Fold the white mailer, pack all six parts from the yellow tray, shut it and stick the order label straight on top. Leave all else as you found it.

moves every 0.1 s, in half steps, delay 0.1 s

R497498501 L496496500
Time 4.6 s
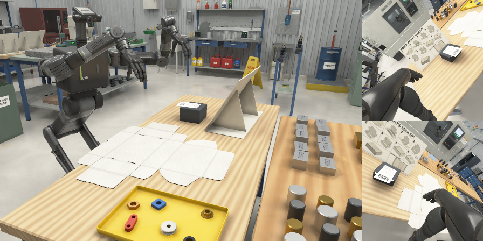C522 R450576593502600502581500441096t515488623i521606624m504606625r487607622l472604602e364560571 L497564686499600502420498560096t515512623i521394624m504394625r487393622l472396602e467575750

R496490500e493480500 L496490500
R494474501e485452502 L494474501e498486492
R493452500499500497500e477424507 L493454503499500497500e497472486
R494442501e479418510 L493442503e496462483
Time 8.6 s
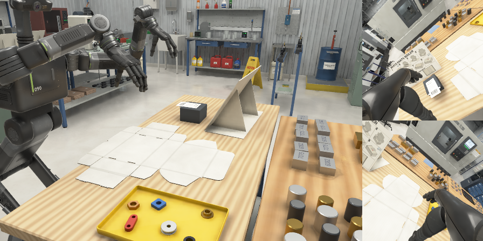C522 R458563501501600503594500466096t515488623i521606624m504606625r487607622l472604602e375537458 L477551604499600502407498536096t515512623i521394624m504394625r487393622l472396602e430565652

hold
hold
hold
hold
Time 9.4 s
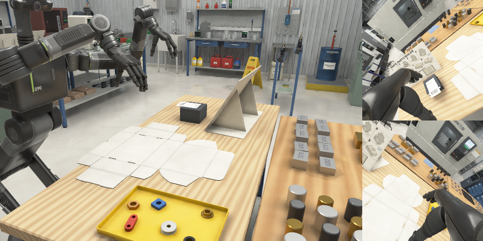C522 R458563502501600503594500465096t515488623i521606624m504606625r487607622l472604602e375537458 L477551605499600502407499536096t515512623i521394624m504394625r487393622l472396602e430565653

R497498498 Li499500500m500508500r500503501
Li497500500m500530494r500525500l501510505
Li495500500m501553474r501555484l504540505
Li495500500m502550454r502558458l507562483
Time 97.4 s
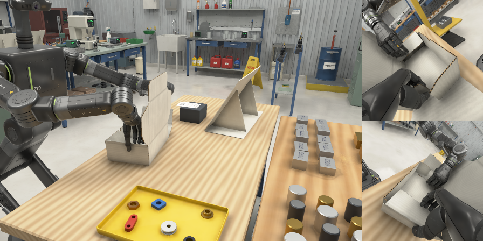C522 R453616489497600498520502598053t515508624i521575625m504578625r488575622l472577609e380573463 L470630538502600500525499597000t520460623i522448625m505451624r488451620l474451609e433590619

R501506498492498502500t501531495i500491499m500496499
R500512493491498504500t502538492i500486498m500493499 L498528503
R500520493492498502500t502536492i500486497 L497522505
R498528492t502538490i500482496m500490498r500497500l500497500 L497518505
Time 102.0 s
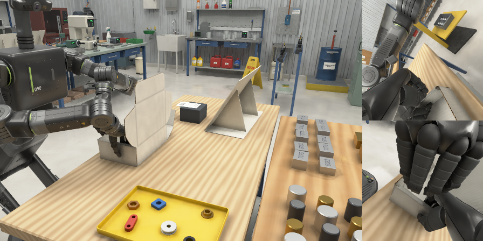C522 R441624485498600501534499594003t515539622i520558625m505558623r488559621l472558609e364581449 L429606492533593488535500594000t514453622i522449626m505451625r487449622l472447609e433584592

L499498502
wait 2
L500500500t504482491i498513494m500503497r500497500l500498500
L502502501t502500498i499499498m499494499r500492500l499494500
L503502499501502498500t501514502i500490500m499491500r500490500l500491500
L503502502t501508502i500498500m499496501r500498500l500498500
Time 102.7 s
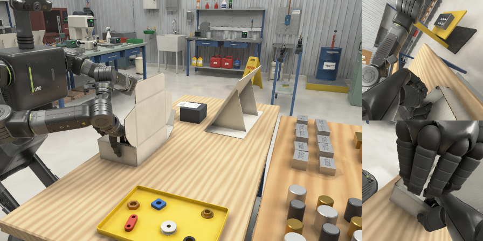C522 R441624485498600501534499594003t516539622i520557625m505558623r488558620l472558609e364581449 L429606492534593488535499594000t515456622i521445625m504446624r487442621l472441609e433584592

L502504501l501500500
L501508503t500500501m500501501l500502500
L499508502r500501500
Rt504519492m500490495l499499500 L499508502
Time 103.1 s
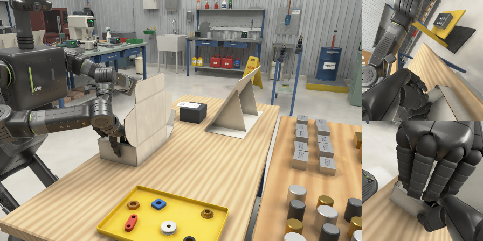C522 R441624485498600501534499594003t516539622i520557625m505558623r488558620l472558609e364581449 L429608492534593488536499593003t515462624i521445626m504444626r487444621l472441609e433585592

hold
hold
hold
L499506502
Rt503515495i501487495m500492496r500499500 L499516502
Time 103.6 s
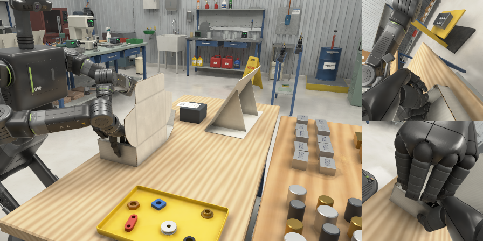C522 R441624485498600501534499594003t516539622i520557625m504558623r488558620l472558609e364581449 L429609492534593488536499593003t515462624i521445626m504444626r487444622l472442609e432585592

Rt502512496i501489496m500493496 L499522502
Rt502510497i500491496 L501522503
Rt502508497m500495497l501499500 L500522504
Rt501508498i499492497 L500528504i501499500
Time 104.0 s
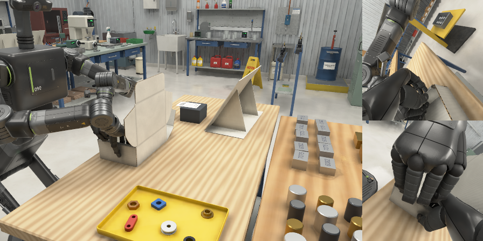C522 R441624485498600501534500594004t516538623i521557625m504557623r488558621l472557609e364581449 L429612492534593487536500593002t515462624i520446625m504444626r487444622l472442609e432587593

Rm501496498 L501534506i501498500
Rt501507498i500493498r500500501 L501540506i501497501
Rm501497499 L502540508i501495502
Rr500499500 Li502494503
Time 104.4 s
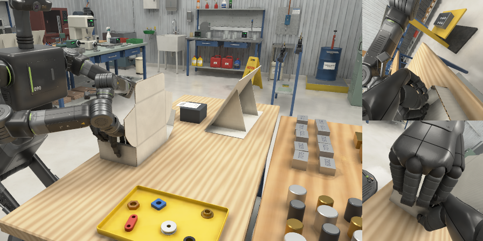C522 R441624485498600501535500594005t516538623i521557625m504558623r488558621l472557609e365581449 L429612491534593485536502593001t515463625i520449623m504444626r487444622l472442609e431588593

Rt501506498 Li502493503
Ri500494498 Li502492504
Li502491504
Rt502507498i500493498m500496499 L502528511i503490504
L502510511i503488504
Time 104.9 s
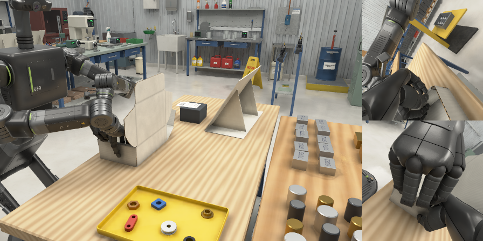C522 R441624485498600501535500594005t516538623i521557625m505558623r487558621l472557609e365581449 L429612491534593485536502593001t515463625i521448624m504444626r487444622l472442609e432588593

L502496511i503488503
L501486510
L497486505502500501500
L495494504i500499500
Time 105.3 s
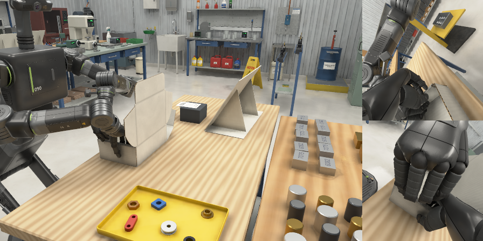C522 R441624485498600501534499594005t516537623i521557625m504557624r488558621l473557609e364581449 L430610493533593488535499594007t515462624i523437627m504444626r487444622l472442609e432586593

R496506500 L495508504i498506499
R496510500 L498518506i498507498
R496514500 L501522506
R496518500 L503526507i499505498
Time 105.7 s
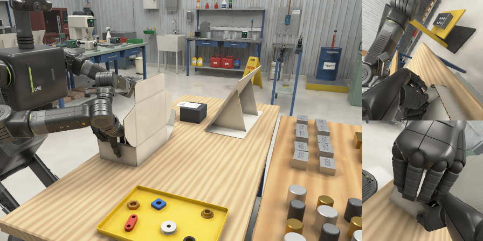C522 R441625485498600502535499594005t516537623i521557625m504557624r488558621l473557609e364581449 L429611492534593487536500593004t515462624i521441626m504445625r487444622l472442609e432587593

R496522500 L504532509i499505498
R496524500 L502536511i499505499m500498501
R496520500 L504538512i500505499
Lm500497503
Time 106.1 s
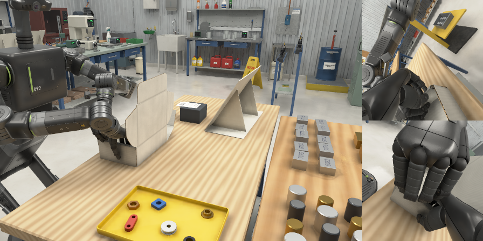C522 R441626485498600502535499594005t516537623i521557625m504557623r488558621l473557609e364582450 L429612492534593485536502593003t515462624i520443625m504446623r487444622l472442609e432588594

Li500505499
Li500506499m501496504
Lm501495504
R498512499 L506532513i500507498m501495505
L505514508m500494505
L503496502i500508497
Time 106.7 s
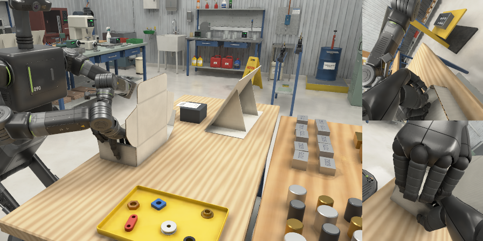C522 R441627485498600502535499594005t516537623i521557625m504557623r488558621l473557609e364582450 L429612492534593485536502593003t515462624i521442626m504446623r487444622l472442609e432588594

L504480500i500508497m500493505
L504470500i500508497
L502472504m500502498
R496508500 L500486507i500497501m500504497
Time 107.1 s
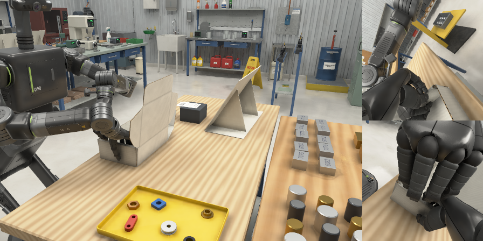C522 R441627485497600502534499594005t517537623i521557625m504557623r488558621l473557609e364582450 L430609492533594488535499594003t515462624i521449624m504440629r487444622l472442609e432585592

L500502507i500495502
L500512504
L499518502e500504504
L499518502
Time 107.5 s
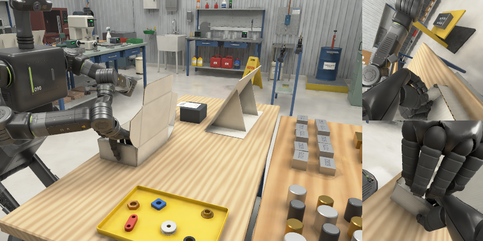C522 R441627485498600501534499594005t517537623i521557625m504557623r488558621l473557609e364582450 L430609493533594488535499594003t515462624i521445625m504443626r487444622l472442609e432586593

Rt499508498i499494498
hold
L501508503
hold
Li501498500
L501500503
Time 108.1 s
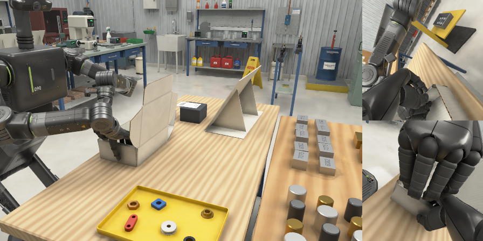C522 R441627485498600502535499594005t516537624i521557625m504557623r488558621l473557609e364582450 L430610492533593487535500593003t515462624i521445625m504443626r487444622l472442609e432586593

L500488504
L501482506
L500484507
L500498507i500501500
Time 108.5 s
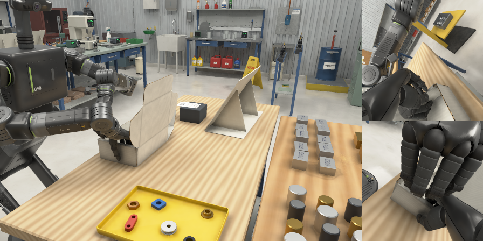C522 R441627485498600502534499594005t516537624i521557625m504557623r488558621l473557609e364582450 L430608493533593488535499594004t515462624i522443625m504443626r487444622l472442609e433585593

L498510506
L500520504
L500522504
L501522506
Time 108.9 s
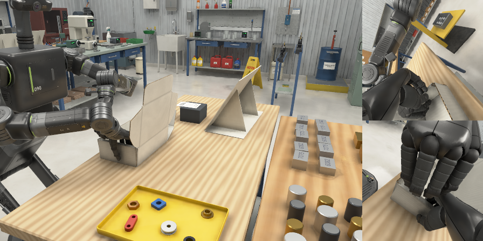C522 R441627485498600501534499594005t516537624i521557625m504557623r488558621l473557609e364582449 L430611494533593488535500594002t515462624i521447624m504443626r487444622l472442609e433587594

L500526504i500496502
Rt500510497i500493498m500496499 L500528504
L500528504i500493502
L500530504i500492502
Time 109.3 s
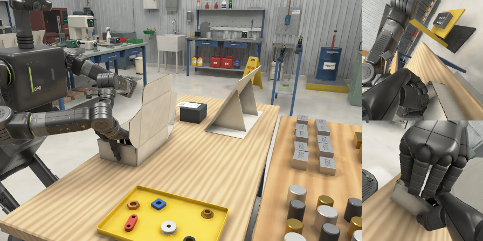C522 R441627485498600501535500594005t516536624i521556625m504556623r488558621l473557609e364582450 L430614495534593487535500594000t515462624i521447625m504447624r487444622l472442609e432589596

Li500493502
Lm500497502
Lm500497502
hold
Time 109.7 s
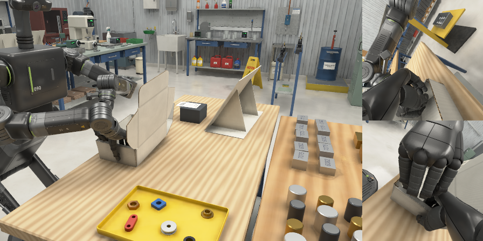C522 R441627484498600501535500594005t516536624i521555625m504556623r488557621l473557609e364582449 L430614494534593486536501593003t515462624i520444626m504445625r487444622l472442609e432589596

L502514504
L502492504i501496501m500497502
L504468505
L507446511m500498501
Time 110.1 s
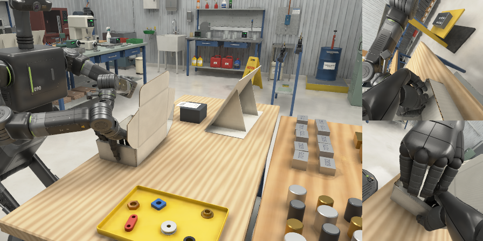C522 R441627485497600501535499594005t516536624i521556625m504556623r488557621l473557609e364582449 L430612495533593488535500593005t515462624i521442626m504442627r487444622l472442609e432588596

L508438521m500501499
L505458522i500502499m500502499
Li500504499m500502499
hold
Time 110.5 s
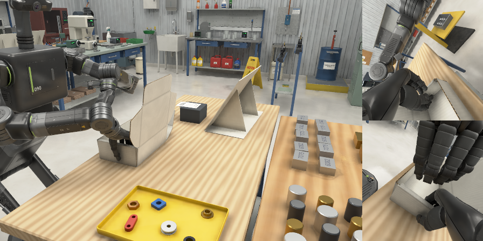C522 R441627485498600501535500594005t516536624i521556625m504556624r488557621l473557609e364582449 L432604498533593488535499594004t515462624i521442626m504444626r487444622l472442609e434583597

hold
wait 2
Lt500502500i500498500
Lt499512502i499485503m501506494r501504497l501501500
Lt499529503i497468503m502515475r502516483l504510493
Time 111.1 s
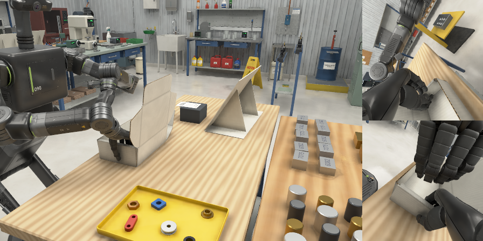C522 R441627485498600501535500594005t516536624i521556625m504556624r488557621l473557609e364582449 L432604498533593488535499594008t515465625i521440627m504446624r488445621l473442609e434583597

Rt501511496i499495498 Lt500539500i497458498m502514459r503520462l508520476
Lt501538496i495467495m501504460r501509456l506519460
Lm500497479r500500468l502507464
Lm500498492r500495485l500500478
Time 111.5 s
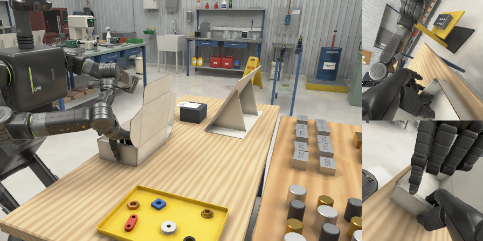C522 R441627485498600501534500594005t516537624i521556625m504556624r488558621l473557609e364582449 L432604498533593488535499594067t515509624i516396624m506457578r490461573l480463570e434583597

Lm500499496l499497491
Lr500499497l500499496
Ll500499497
hold
Lr500501499l500500499
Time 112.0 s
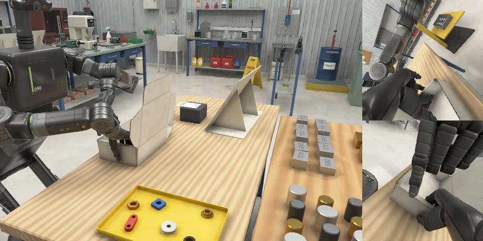C522 R441627485498600501534500594005t516537624i521556625m504556624r488557621l473557609e364582449 L432604498533593488535499594072t515512623i516395624m506456574r490459567l479460560e434583597

Lt500493502i500501501
Lt500490501i500504501
Lt500491501i500504501
Lt500494500i500508501
Lt499494500i499507500
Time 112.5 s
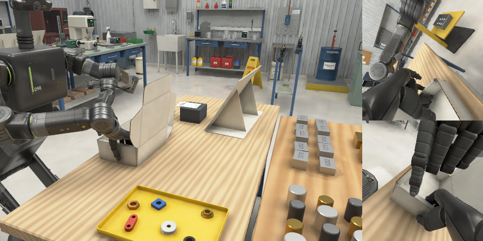C522 R441627485498600501534500594005t516537624i521556625m504556624r488557621l473557609e364582449 L432604498533593488535499594060t516503624i516399625m506456574r490460566l478461560e434583597

Lt499494500i499506500
Lt500494497i500505500
Lt500494494i500506497
Lt500496493i500506496
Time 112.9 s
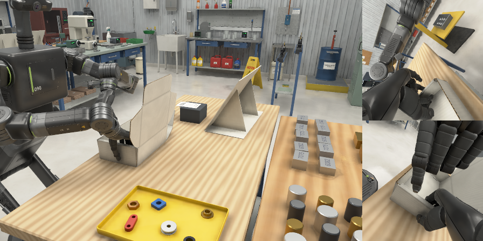C522 R441627485498600501534500594005t516537624i521556625m504556624r488557621l473557609e364582449 L432604498533593488535499594048t515495623i515408625m506456574r490460566l478461560e434583597

Lt500497494i500505492
Lt500495491i500504493
Lt501494491i500504492
Lt500495492i500504492
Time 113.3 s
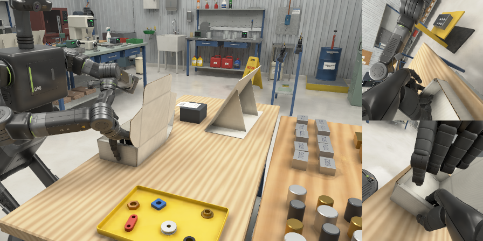C522 R441627485498600501534500594005t516537624i521556625m504556624r488557621l473557609e364582449 L432604498533593488535499594037t515488613i515416616m506456574r490460566l478461560e434583597

Lt501495496i501504493
Lt501495498i501505495
Lt501496499i501505498
Lt500495499i500505499
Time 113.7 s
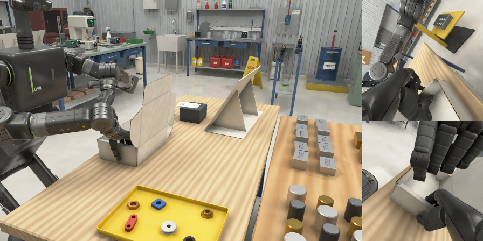C522 R441627485498600501534500594005t516537624i521556625m504556624r488557621l473557609e364582449 L432604498533593488535499594028t516482607i516422608m506456574r490460566l478461560e434583597

Lt500496500i500505500
Li500505500
Li501505500
Li501505500
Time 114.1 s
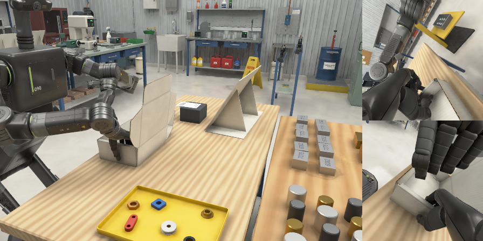C522 R441627485498600501534500594005t516537624i521556625m504556624r488557621l473557609e364582449 L432604498533593488535499594020t516478607i517429608m506456574r490460566l478461560e434583597

Lt500499500i500505500
Lt500497500i500505500
Lt501496500i501505500
Lt501496500i501505500
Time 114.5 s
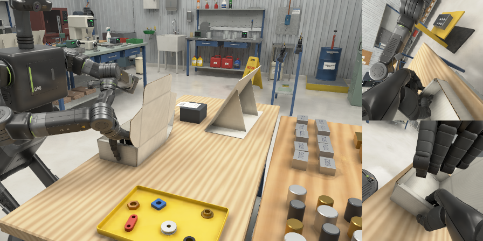C522 R441627485498600501534500594005t516537624i521556625m504556624r488557621l473557609e364582449 L432604498533593488535499594015t516475607i517435608m506457574r490460566l478461560e434583597

Lt501496500i501505500
Lt500497500i500505500
Lt500497500i500505500
Lt500496500
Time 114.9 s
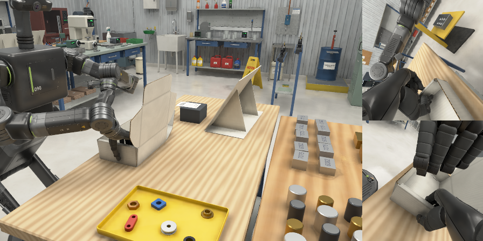C522 R441627485498600501534500594005t516537624i521556625m504556624r488557621l473557609e364582449 L432604498533593488535499594008t517471607i518440608m506457574r490460566l478461560e434583597

Lt500496500
Lt500496500
Lt500496500
Lt500496500
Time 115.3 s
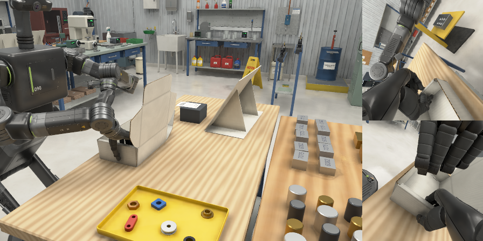C522 R441627485498600501534500594005t516537624i521556625m504556624r488557621l473557609e364582449 L432604498533593488535499594002t517467607i518443608m506457574r490460566l478461560e434583597

Lt500499499i500503499r500500499
L499500502i500501500r500499500
L498512496i500501499
L495530490t500499500i500499500
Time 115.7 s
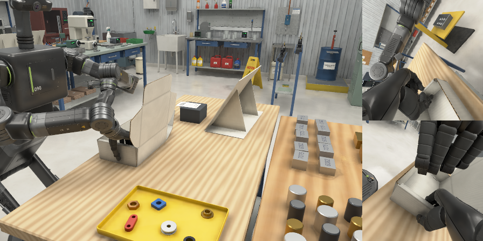C522 R441627485498600501534500594005t516537624i521556625m504556624r488557621l473557609e364582449 L432605498533593488535499594000t517464606i519444608m506457574r490459566l478461560e434584597

L491542485500502500500
L491544485
L494536491r500501500
L497530498
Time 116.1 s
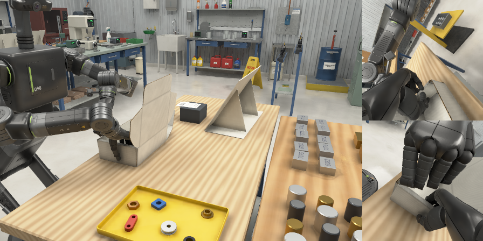C522 R441627485498600501534499594005t516537624i521556625m504556624r488558621l473557609e364582449 L430613495533594488536499593000t517463606i519443608m506456574r490459566l478461560e432588595

L501524503
L501524506
L500528507
L502536508
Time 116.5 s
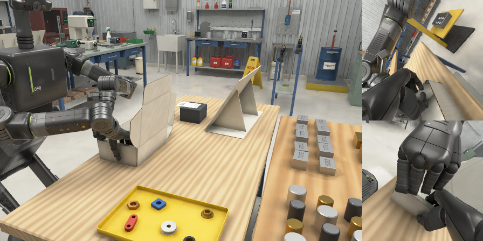C522 R441627485498600501534500594005t516537624i521556625m504557624r488558621l473557609e364582450 L430616494533593486536501593000t517463606i519444606m506456574r490460566l478461560e432590596

L502536508i499499503
hold
Rt501509497i500495498r500499500 L501534510i499498506
hold
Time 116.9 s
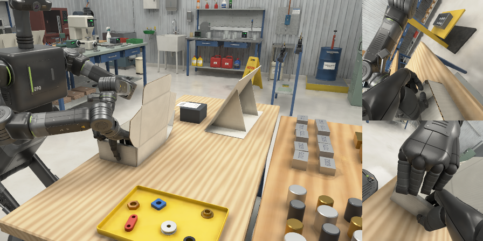C522 R441627485498600501535500594005t516537623i521557625m504557624r487558621l472557609e364582450 L430616494533593485536502593000t517463606i519445604m506456574r490460566l478461560e431591597

Li499497507
hold
hold
Li498496507
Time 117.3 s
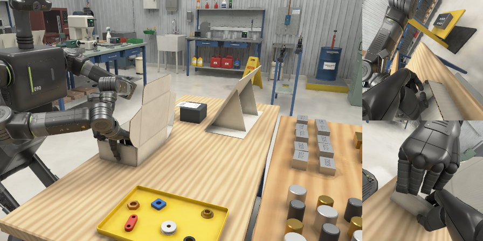C522 R441627485498600501535500594005t516537623i521557625m504557624r487558621l472557609e364582450 L430616494533593485536503593000t517463606i519445606m506457574r490460566l478461560e431591597

Rt502508498i500495499l500499500
Rt501507498i500496499m500498499 Li498495507
Rt501506498 Li498495507
R498506499t501505499i500497499 L502540508i498494507
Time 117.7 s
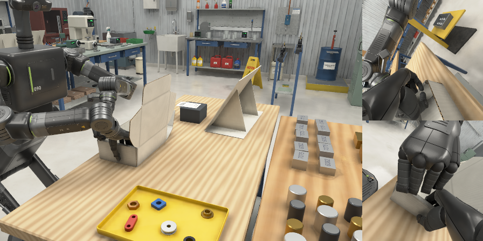C522 R441628485498600501535500594006t516536624i521557625m504557624r487557621l472557609e364582450 L430616494533593484536503593000t517463606i519445607m506457574r490460566l478461560e431591597

R498508499m500499500 L502544508
R498510499t501504499
R498510499t501505499 Li498493507
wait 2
R501500498500500500500 Li498493507
Li498492507
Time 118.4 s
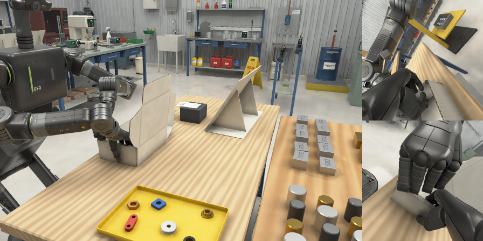C522 R441628485498600501534500594006t516536624i521557625m504557624r487557621l472557609e364583450 L430616495533593484536504593000t517463606i519445607m506457574r490460566l478461560e431591597

Li498492508
hold
Li498491508
Rt500503499i500499500 L504532509
Rt500499500i500499500m500499500 L504506512
R501500498i500501500m500501500r500501500l500501500 L510484518508496498500
R500496500t500498500i500502500m500502500r500502500l500502500 L516464527507490500500
